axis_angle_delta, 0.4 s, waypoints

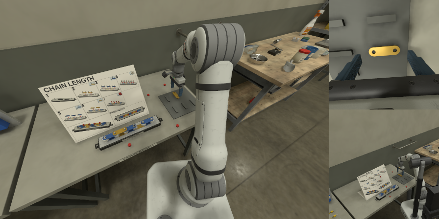R 594 14 923, 0 -1 -100, 93 38 -1, 92. Base. Camera 1 144 1434, 64 -5 -77, -8 -100 0

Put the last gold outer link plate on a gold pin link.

position: 0.1 -0.1 -2.0; rotation: 0.00 -0.82 0.58 0.4
base: 0.0 0.0 0.0
